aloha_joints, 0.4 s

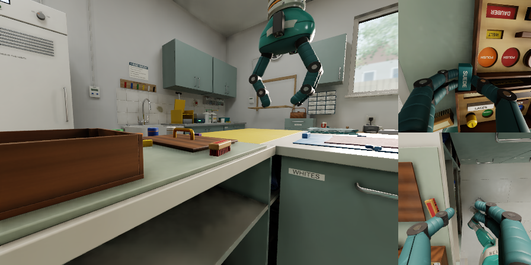R joints 127 80 -72 112 -68 99 24, 455 -211 987, 1 0 -100, -77 -64 0, 37, tips 0 -28 146, 12 26 146, -12 26 146. L joints 100 118 -61 118 -65 86 -28, 401 403 953, 7 -10 -99, 56 -82 12, 20, tips 0 19 145, 12 -18 146, -12 -18 146. Torso joints 359. Base. Camera 183 -13 946, 99 -14 -9, -14 -99 0
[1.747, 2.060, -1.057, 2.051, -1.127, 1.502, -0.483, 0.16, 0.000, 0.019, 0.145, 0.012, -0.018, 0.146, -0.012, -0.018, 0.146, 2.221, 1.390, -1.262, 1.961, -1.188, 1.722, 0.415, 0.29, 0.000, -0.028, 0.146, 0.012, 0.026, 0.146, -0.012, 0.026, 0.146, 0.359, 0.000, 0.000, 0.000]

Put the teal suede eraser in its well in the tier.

[1.750, 1.895, -0.990, 1.990, -1.221, 1.540, -0.102, 0.04, 0.000, 0.010, 0.142, 0.012, -0.012, 0.144, -0.012, -0.011, 0.144, 2.221, 1.390, -1.262, 1.961, -1.188, 1.721, 0.415, 0.29, 0.000, -0.027, 0.146, 0.012, 0.026, 0.146, -0.012, 0.026, 0.146, 0.359, 0.000, 0.000, 0.000]
